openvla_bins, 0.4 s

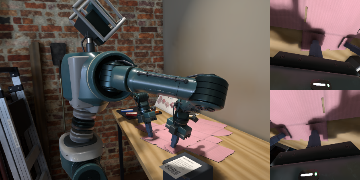R 182 257 851, -14 92 38, 59 38 -71, 0. L 84 242 977, 23 97 -10, 56 -22 -80, 0. Base. Camera 404, -4 -99 -14

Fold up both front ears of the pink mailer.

136 100 112 118 130 119 0 118 100 134 139 126 135 1 128 128 128
